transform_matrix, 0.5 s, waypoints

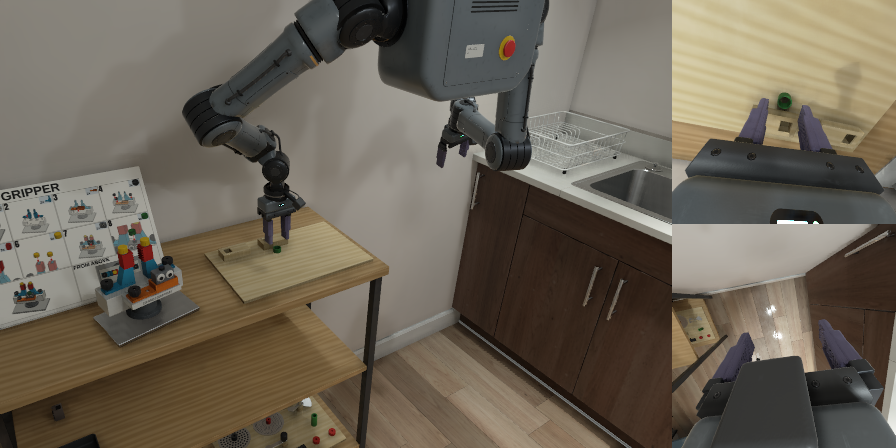R 350 -446 164, 24 -21 -95, -3 -98 21, 94. L 333 245 59, 0 0 -100, -4 100 0, 43. Base. Camera -788 855 775, 72 -52 -47, -57 -82 4
right matrix: 0.971 -0.025 0.236 0.350 0.025 -0.978 -0.205 -0.446 0.236 0.205 -0.950 0.164; gripper: 0.094
left matrix: -0.999 -0.045 -0.004 0.333 -0.045 0.999 0.003 0.245 0.004 0.003 -1.000 0.059; gripper: 0.043
base: 0.000 0.000 0.000

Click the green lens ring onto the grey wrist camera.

right matrix: 0.971 -0.025 0.236 0.350 0.024 -0.978 -0.205 -0.446 0.236 0.205 -0.950 0.164
left matrix: -0.998 -0.068 0.002 0.332 -0.068 0.998 -0.002 0.245 -0.002 -0.002 -1.000 0.024
